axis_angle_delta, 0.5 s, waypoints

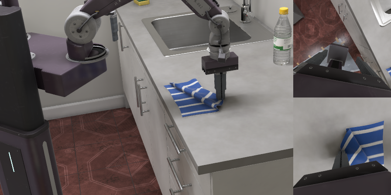R 264 -575 13, 0 0 -100, -71 71 0, 2. L 343 -23 128, 0 0 -100, 0 -100 0, 110. Camera -1067 -1239 787, 72 53 -46, 55 -83 -9

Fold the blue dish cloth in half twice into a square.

right position: -1.1 0.4 2.3; rotation: 0.01 0.01 1.00 6.4; gripper: 0.2
left position: 0.0 -0.1 0.0
